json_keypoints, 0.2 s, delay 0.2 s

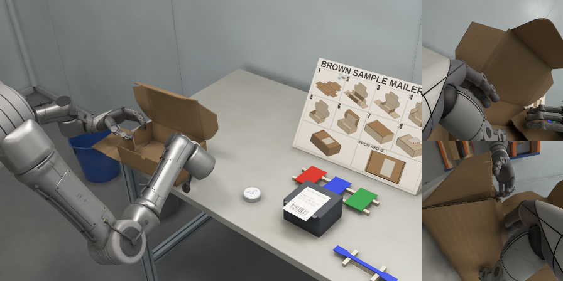R 645 -136 857, 70 28 -66, -10 95 30, 36, tips 14 25 134, 25 80 135, 6 75 135, -11 74 131. L 594 74 892, 10 -96 -26, -96 -3 -27, 43, tips 14 -21 134, 25 -80 135, 7 -81 135, -11 -82 131. Base. Camera -249 -1177 1846, 56 60 -57, 69 -72 -8
{"right": {"points": [561.4, -169.0, 936.7, 647.7, -162.4, 849.0, 642.2, -109.0, 865.6], "thumb": [14.4, 25.1, 134.0], "index": [24.7, 79.9, 135.5], "middle": [6.5, 75.2, 134.7], "ring": [-11.4, 74.4, 131.1]}, "left": {"points": [581.5, 188.8, 923.6, 563.3, 72.7, 883.8, 624.0, 74.5, 900.6], "thumb": [13.8, -21.4, 134.3], "index": [24.8, -80.3, 135.3], "middle": [6.6, -80.8, 135.2], "ring": [-11.3, -81.6, 131.1]}, "base": [0.0, 0.0, 0.000]}

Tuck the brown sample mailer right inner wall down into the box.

{"right": {"points": [563.4, -171.8, 938.8, 648.9, -163.5, 849.5, 642.6, -105.6, 870.2], "thumb": [14.2, 23.0, 134.0], "index": [24.7, 83.5, 135.5], "middle": [6.5, 78.4, 134.7], "ring": [-11.6, 77.6, 131.1]}, "left": {"points": [582.1, 189.0, 918.7, 562.7, 72.7, 879.8, 624.4, 74.6, 895.9], "thumb": [13.9, -19.9, 134.5], "index": [24.7, -80.8, 135.5], "middle": [6.6, -81.0, 135.2], "ring": [-13.4, -81.3, 131.3]}}
